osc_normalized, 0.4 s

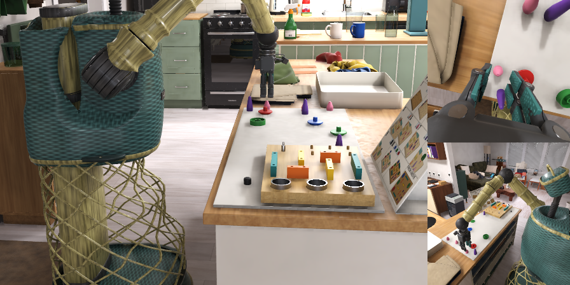R 566 312 81, 0 0 -100, -3 -100 0, 40. Base. Camera 577 -1916 562, -10 95 -30, 100 10 -2

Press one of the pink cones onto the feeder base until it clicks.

[0.003, 0.010, -0.103, 0.000, 0.000, 0.000, 0.29, 0.000, 0.000, 0.000]
